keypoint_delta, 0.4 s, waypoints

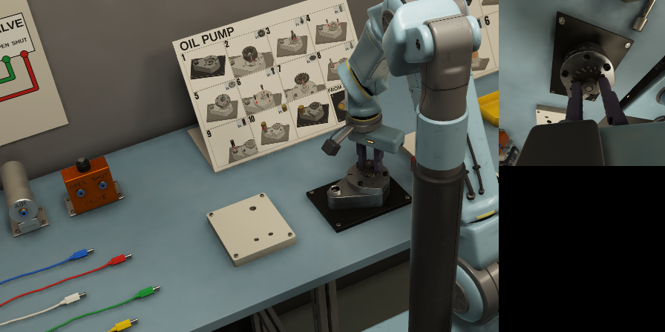R 125 884 1113, 0 100 0, 80 0 -60, 24. Camera 972, -7 61 79, 99 12 0

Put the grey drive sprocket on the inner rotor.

R500493500492500506507500494
